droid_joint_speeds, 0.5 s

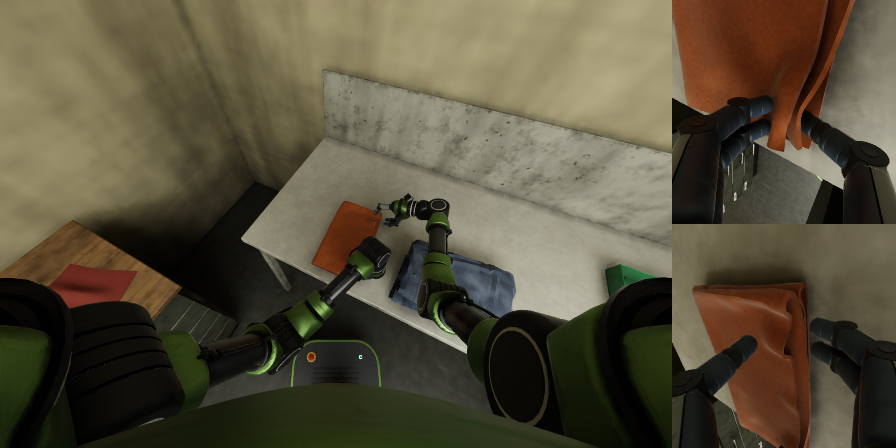R joints 16 21 65 73 -80 86, 649 -201 60, 26 48 -84, -33 -77 -54, 46, tips 0 -32 146, 12 30 147, -12 31 147. L joints -47 11 88 8 -92 113, 419 -71 36, 25 44 -86, -34 -80 -50, 19, tips 0 18 145, 12 -18 147, -12 -18 147. Torso joints 690. Base. Head 0 57. Camera 104 -2 862, 54 0 -84, 0 -100 0

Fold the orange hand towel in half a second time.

[0.00, 0.00, 0.00, 0.00, 0.00, 0.00, 0.63, 0.000, 0.000, 0.000, 0.000, 0.000, 0.000, 0.000, 0.000, 0.000, 0.00, 0.00, -0.01, 0.00, 0.00, 0.00, 1.00, 0.000, -0.013, 0.000, 0.000, 0.016, 0.000, 0.000, 0.015, 0.001, 0.000, 0.000, 0.000, 0.000, 0.00, 0.00]
